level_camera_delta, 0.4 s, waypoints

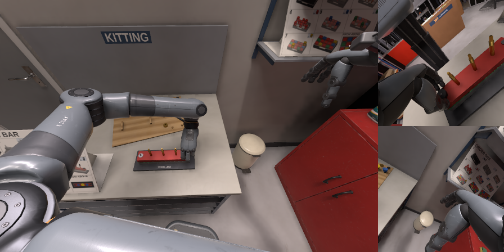R 372 234 336, 0 100 0, 18 0 98, 96, tips 17 -13 122, 29 106 123, 6 107 125, -18 107 121. L -14 574 317, -2 100 0, 7 0 100, 32, tips 17 -23 124, 26 -71 125, 6 -71 125, -13 -40 66. Base. Head 10 50. Camera 1500, 0 77 64, 100 0 0

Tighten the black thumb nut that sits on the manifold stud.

R500500499500500500500 L500498498500414499501t501500500i500501500m500500500r500500500 B500500500
